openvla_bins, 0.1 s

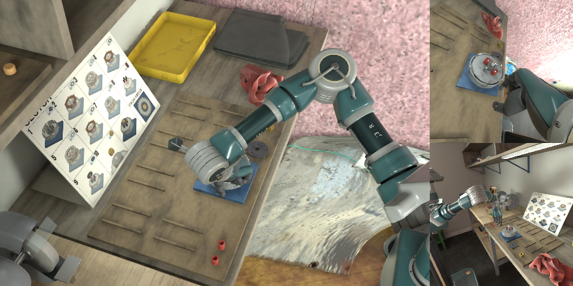R 32 105 1246, 0 69 73, 59 -58 55, 18, tips 15 23 125, 15 70 125, 6 43 72, -10 40 65, -21 39 58. Base. Camera 1084, 0 -68 -73

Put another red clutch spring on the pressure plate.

127 137 123 128 119 118 48 128 128 128 128 128 128 128 128 128 128 128 128 128 128 128 128 128 128
